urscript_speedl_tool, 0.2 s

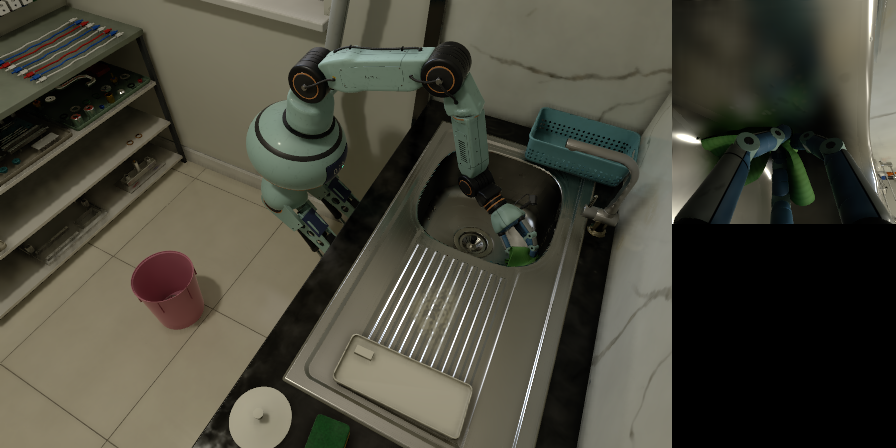R 531 967 705, 55 30 -78, -57 -55 -61, 7, tips 0 1 146, -4 17 143, -16 3 140. Base. Camera 1714, -1 77 64, 100 1 0

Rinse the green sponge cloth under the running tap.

speedl(in_tool([-0.031, 0.052, 0.028, 0.00, 0.00, 0.00]), a=5)
rq_move(230)
set_thumb([0.000, 0.000, 0.000])
set_index([0.000, 0.000, 0.000])
set_middle([0.000, 0.000, 0.000])
set_base([0.000, 0.000, 0.00])
